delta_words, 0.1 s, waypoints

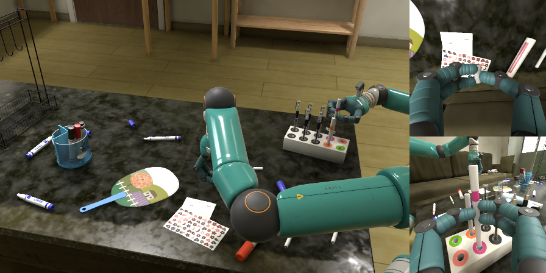R 414 690 1116, -80 0 -61, -61 0 80, 2, tips 0 -12 128, 12 8 130, -12 8 130. L 34 696 806, 0 100 1, 94 0 -34, 2, tips 0 11 129, 12 -8 131, -12 -10 131. Base. Camera 1277, 0 57 82, 100 0 0

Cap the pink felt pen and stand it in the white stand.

R left 2 down 6 close 2t500514490i500487491m500488493 L left 1 tipaway 0 close 2t500483483i500504501m500516488 B500501500
